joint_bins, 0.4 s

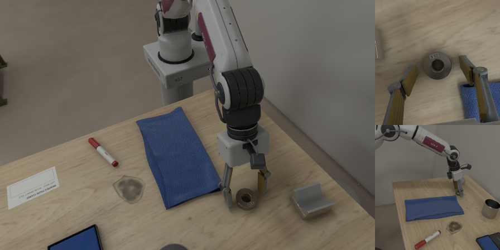R joints 12 48 66 3 46 -8, 743 -143 927, 34 -4 -94, -10 -99 0, 82. Camera 932 -378 1492, -61 28 -74, 45 89 -3

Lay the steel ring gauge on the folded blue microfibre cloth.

128 128 128 128 128 128 78
